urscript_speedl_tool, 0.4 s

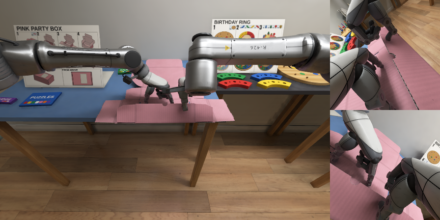R 71 353 454, 0 98 18, -1 -18 98, 6, tips 14 19 122, 21 36 82, 7 47 81, -11 43 71. L -24 392 486, 1 100 0, -100 1 -4, 71, tips 9 9 132, 16 -109 135, 7 -47 81, -11 -43 72. Base. Head 0 41. Camera 1207, 0 66 75, 100 0 0

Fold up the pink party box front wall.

speedl(in_tool([-0.002, 0.008, 0.008, 0.00, 0.00, 0.00]), a=5) # right
rq_move(255) # right
set_thumb([0.000, 0.000, 0.000]) # right
set_index([0.000, 0.000, 0.000]) # right
set_middle([0.000, 0.000, 0.000]) # right
set_ring([0.000, 0.000, 0.000]) # right
speedl(in_tool([0.000, 0.000, 0.000, 0.00, 0.00, 0.00]), a=5) # left
rq_move(116) # left
set_thumb([0.000, 0.000, 0.000]) # left
set_index([0.000, 0.000, 0.000]) # left
set_middle([0.000, 0.000, 0.000]) # left
set_ring([0.000, 0.000, 0.000]) # left
set_base([0.000, 0.000, 0.000])
set_head([0.00, 0.00])
